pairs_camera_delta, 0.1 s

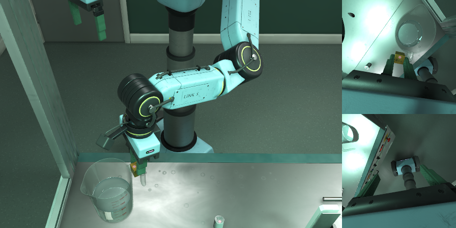R -228 -241 869, 0 71 70, -70 -50 51, 110. L -78 120 741, -9 74 67, -47 -62 63, 24. Camera 800, 0 -71 -70

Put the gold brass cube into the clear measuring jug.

R: position x=+0 y=+0 z=+0 | L: position x=-50 y=-2 z=-6 rotation rx=-0.3 ry=-0.1 rz=+0.1 grip=-24
